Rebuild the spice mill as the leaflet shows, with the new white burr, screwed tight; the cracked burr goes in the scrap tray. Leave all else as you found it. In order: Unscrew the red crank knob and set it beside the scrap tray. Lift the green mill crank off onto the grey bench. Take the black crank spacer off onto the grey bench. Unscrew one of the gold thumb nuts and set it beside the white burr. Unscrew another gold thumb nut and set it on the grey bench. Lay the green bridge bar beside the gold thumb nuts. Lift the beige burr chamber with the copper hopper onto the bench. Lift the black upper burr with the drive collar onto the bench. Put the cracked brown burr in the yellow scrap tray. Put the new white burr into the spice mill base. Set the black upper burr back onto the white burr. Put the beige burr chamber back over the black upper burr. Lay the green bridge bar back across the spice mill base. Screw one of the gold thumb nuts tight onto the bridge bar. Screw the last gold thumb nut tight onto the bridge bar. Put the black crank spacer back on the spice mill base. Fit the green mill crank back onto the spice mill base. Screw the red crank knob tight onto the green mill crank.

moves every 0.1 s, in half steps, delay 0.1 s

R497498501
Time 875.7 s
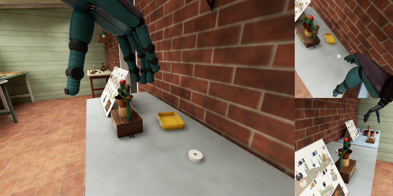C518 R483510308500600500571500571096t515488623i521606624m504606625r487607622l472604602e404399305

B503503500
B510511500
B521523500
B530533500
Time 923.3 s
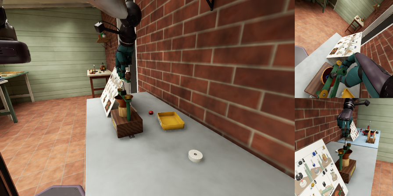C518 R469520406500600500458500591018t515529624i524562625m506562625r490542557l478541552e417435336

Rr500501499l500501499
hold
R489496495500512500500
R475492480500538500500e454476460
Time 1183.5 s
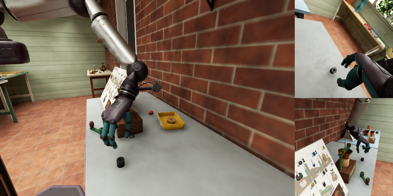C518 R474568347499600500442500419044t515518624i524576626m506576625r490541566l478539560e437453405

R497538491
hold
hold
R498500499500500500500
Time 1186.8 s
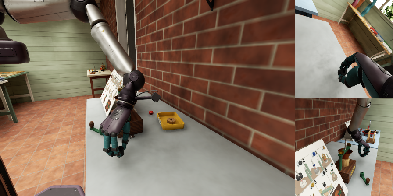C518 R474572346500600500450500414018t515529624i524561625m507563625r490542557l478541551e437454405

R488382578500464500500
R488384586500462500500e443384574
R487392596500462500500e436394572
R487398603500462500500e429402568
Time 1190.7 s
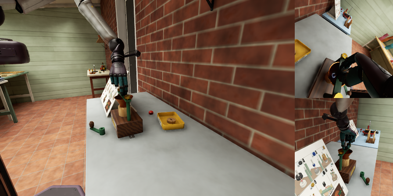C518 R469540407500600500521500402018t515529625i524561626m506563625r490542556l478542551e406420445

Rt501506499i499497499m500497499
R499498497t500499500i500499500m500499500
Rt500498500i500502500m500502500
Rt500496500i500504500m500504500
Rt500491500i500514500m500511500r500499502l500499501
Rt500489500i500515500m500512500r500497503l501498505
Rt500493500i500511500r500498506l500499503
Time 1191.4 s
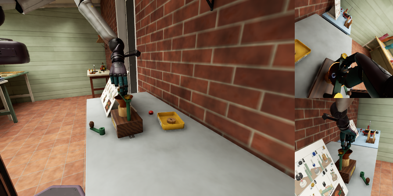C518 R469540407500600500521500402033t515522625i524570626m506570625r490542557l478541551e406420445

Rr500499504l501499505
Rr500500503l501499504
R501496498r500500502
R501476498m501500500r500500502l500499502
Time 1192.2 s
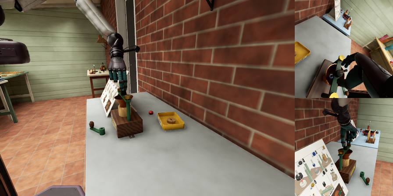C518 R468534406500600500523500403044t515517625i523576626m507576625r490540565l479539559e403416444

R426542456500452500500
R419576450500446500500
R419592450500442500500
R426600454500442500500
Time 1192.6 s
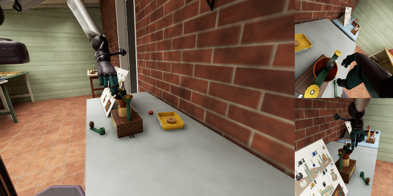C518 R457541399500600500549500413044t515517625i523576626m507576625r490540566l479539560e398415447

R433606458500442500500e473682599
R446610466500444500500
R456610474500448500500
R470600482503462499500
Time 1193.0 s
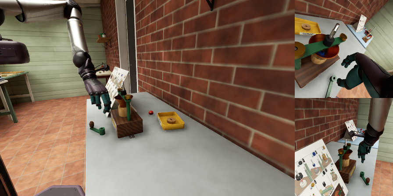C518 R446559392499600499574500433044t515517625i523576626m507576625r490540566l479539560e395441462

R483584486503478499500
R492556493503490499500
R497530497
hold
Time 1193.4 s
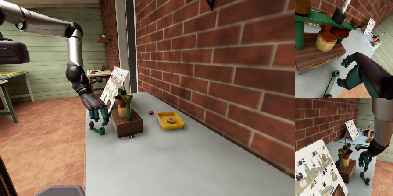C518 R443572391500600500583500444044t515517625i523576626m507576625r490540566l479539560e391466467

hold
hold
R501518496e493522502
R503538497
R503552497
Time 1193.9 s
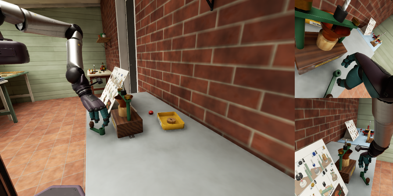C518 R443573391500600500583500444044t515517625i523576626m507576625r490540566l479539560e390469467

R501552498t500507500i500492500m500494500
R499538497t500513500i500486500m500488500
Ri500486499m500488500
R501508498t500512500i500492499m500488500
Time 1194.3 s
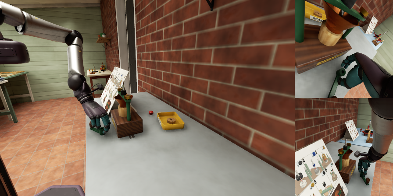C518 R443581391500600500583500444033t515523625i523569626m507571625r490540566l479539560e389476466

R501502498t500500499m500495500
Rt500504498i500496499m499499499
Rt501513496i499493498m499495497r500501498l500500498
Rt502519495i499491498m499494497r500500497
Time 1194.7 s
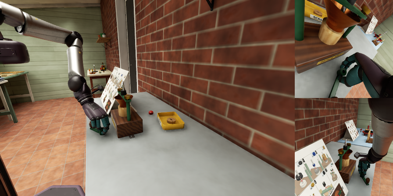C518 R443582391500600500583500444022t515527625i524563626m507563626r490540566l479539560e389477466

Rl501500497
R499492497t502518495i499490497m500493497r500500497
R499480497m500492497r500500497l501501497
R499468497
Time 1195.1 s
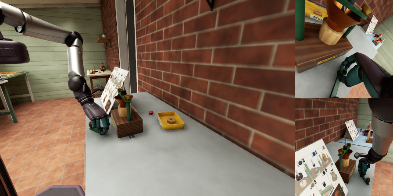C518 R443582391500600500583500444019t515529624i524562626m506563625r490540563l479539557e389477466

R499456497t502518494r500500497l500500498
R499460497t502519494i497490497l500500498
R499472497t503521493i497489496m500491496r500501497l500500498
Rt503523492i497488496m500490496l500501498
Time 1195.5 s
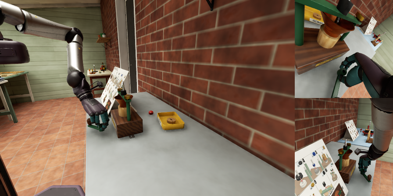C518 R443576391500600500583500444018t515529624i525562626m506562625r491540559l479540554e390472467

Rl500501498
Rr499501499
Rl500501499
R500496500500496500500e490506505
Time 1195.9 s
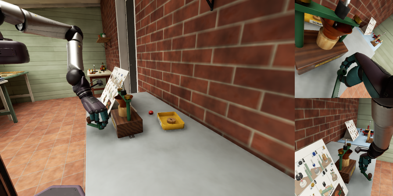C518 R443575390500600500583500444018t515529624i524562626m506562625r490541557l478541552e390470467

R505474504500472500500r500501499
R510444507500444500500
R516414509502414501500e485542500
R519394512502396501500e504552487
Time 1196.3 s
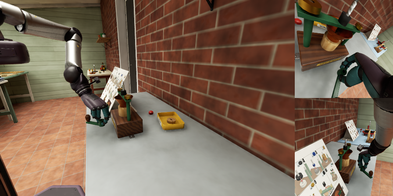C518 R444570392500600500592500460018t515529624i524562626m506562625r490542556l478542551e388472468

R519384514502384501500e532554470
R518380516504380501500e557550457
R518380516504378501500e576544444
R518380516503378503500e589526436
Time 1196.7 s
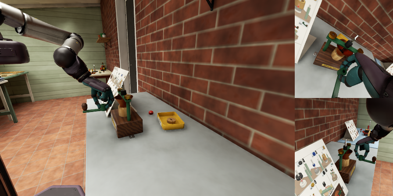C518 R448551394499600500597501524018t515530624i524562626m506562625r490542556l478542551e391480465

R519384519503376503500e604468436
R523386520503376503500e606404443
R537394522503378503500e600354441
R552406527503378503500
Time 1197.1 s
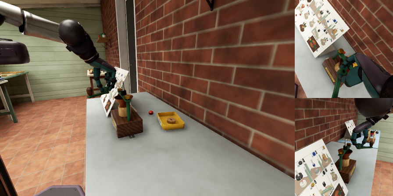C518 R451532398497600500558502582018t515530624i524562626m506562625r490542556l478542551e406478455

R571424535501378503500
R580444540499382502500t504522492i498487495r500501500
R573472535499404502500e542362440
R556496528500430500500e534370446
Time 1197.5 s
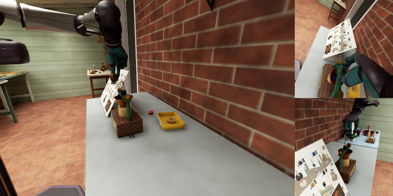C518 R463521404496600498493502600018t515530624i524562626m506562625r490543556l478542551e417463447

R533502516501460498500e521410460
Re507472483
hold
hold
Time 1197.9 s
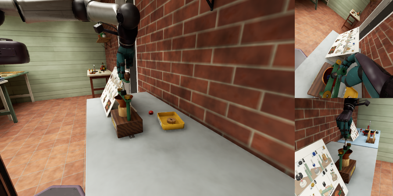C518 R469521407497600497469502595018t515530624i524562625m506562625r490543556l478542551e421446440

hold
hold
R499500497503500497500
R499504497504502495500e502484492
R499514497e505486489
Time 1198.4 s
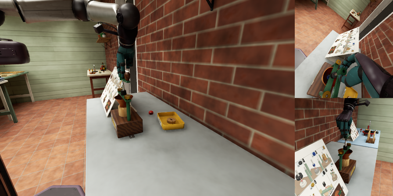C518 R469521407498600498469501595018t515530624i524562625m506562625r490543556l478542551e421446440

R497524497e505488489
R497532497e508496488
R499534497e508498488
R498534499e511500485
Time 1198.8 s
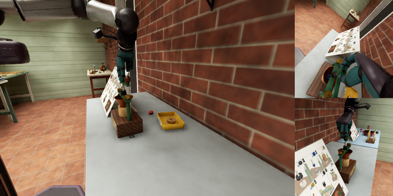C518 R469526406499600499470501595018t515530624i524562625m506562625r490543556l478542551e422444438

R498534499e507502490
R498534499e507506492
R496532499
R497522497
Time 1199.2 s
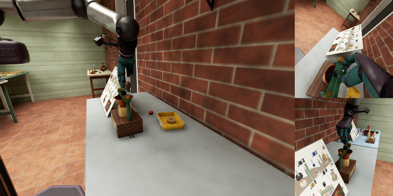C518 R469532406499600499470501595018t515530624i524562625m506562625r490543556l478542551e423444437

hold
R499502497
Rt504522493i497486495
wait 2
Rt502511497i498493498m500495498
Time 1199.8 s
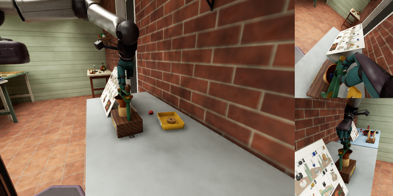C518 R469534406499600499470501595018t515530624i524562625m506562625r490543556l478542551e424445436

R498498499t499500500i501500500m500499500
Rt500498500i500502500m500502500
Rt500496500i500504500m500504500
R499498497502500501500t500490500i500512500m500511500r500499502l500499501
Rt500488500i499515500m500515500r500500504l500500503
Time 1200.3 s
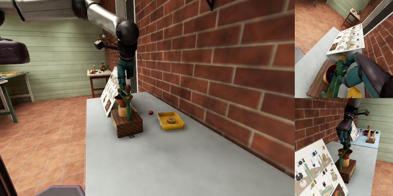C518 R469534406499600499470501595024t515526624i524565626m506565625r490543556l478542551e423445436

Rt500492500i499510500m500510500r500499504l500499503
Rt500497500i499503500m500504500r500497504l501497504
Rm500499500r500497504l501498505
Rr500498504
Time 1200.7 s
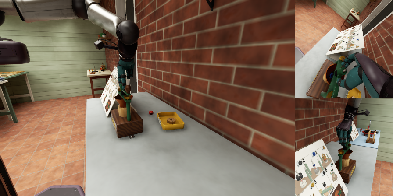C518 R469534406499600499470500595046t515517624i524577626m507577625r490540561l479539555e424445436

R496498501r500500502
Rr500500502l500500502
hold
Rr500500502
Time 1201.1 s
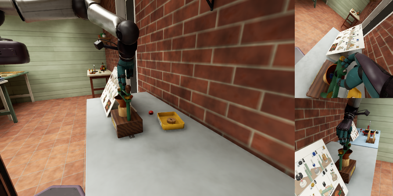C518 R469534406499600499470500595045t515517624i523576626m506576625r490540565l479539559e424445436

Rr500501501
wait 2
R498474499
R500448500
R505428506501502498500
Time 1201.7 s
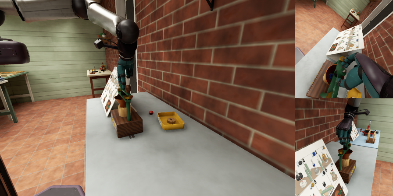C518 R469532406499600499470500595045t515517624i523576626m506576625r490540566l479539560e423445436

R510432514500506500500e487442494
R526478531500516500500e494464494
R543532549500524500500
R556576562500530500500
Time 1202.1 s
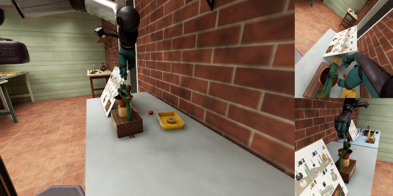C518 R471524410499600499475500597045t515517624i523576626m506576625r490540566l479539560e422437436

R561592567501534498500
R562596570501534498500
R560598569501534498500m500501500
R560598569501534498500
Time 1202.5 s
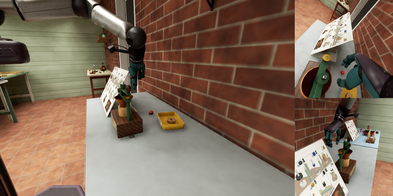C518 R482539421499600499493501600045t515517624i523576626m506576625r490540566l479539560e423444436

R560598569501534496500
R560598569501534496500
R559598567501534496500t500499500i500501500
R558600564501532498500
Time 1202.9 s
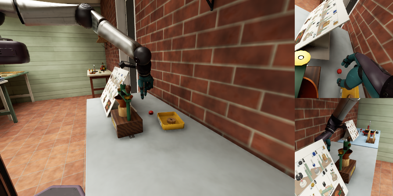C518 R492555432499600500513500599045t515517624i523576626m507577625r490540566l479539560e425455435

R553600558501530496500
R539592544501522496500
R523578526501514496500
R509550511
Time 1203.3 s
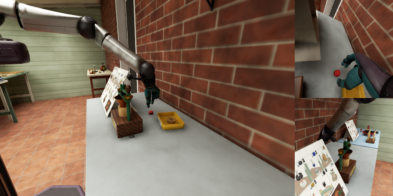C518 R501571442499600500528500596046t515516624i523577626m507577625r490540566l479539560e427468432

hold
hold
hold
R497500501500500500500
